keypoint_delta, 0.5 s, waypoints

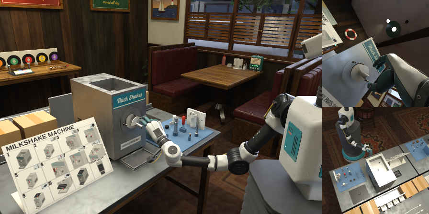R -67 536 1093, -44 19 88, -37 -93 1, 53, tips 15 13 124, 24 80 126, 6 80 125, -10 41 65, -21 39 60. Base. Camera 759, 1 36 93, 100 -3 0

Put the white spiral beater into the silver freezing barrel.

R549529517434467477435483436t500500500m500500500r500500500l500500500 B500500500
